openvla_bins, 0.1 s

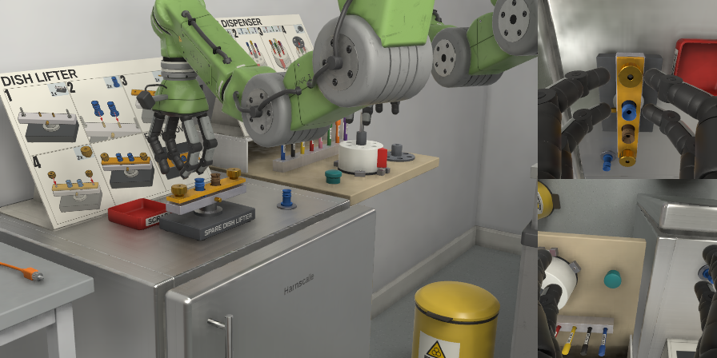R 214 -136 1438, -1 96 27, -53 22 -82, 126, tips 18 -74 147, 18 74 147, -18 74 147, -18 -74 147. L -147 -22 1190, -1 96 27, -79 -17 59, 29, tips 18 22 147, 18 -23 147, -18 -23 147, -18 23 147. Base. Camera 422, 1 -96 -27

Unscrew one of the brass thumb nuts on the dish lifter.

128 128 128 128 128 128 255 128 128 128 128 128 128 128 128 128 128 128 128 127 131 129 128 128 128 0 128 126 129 128 129 129 128 129 129 128 127 129 128 128 128
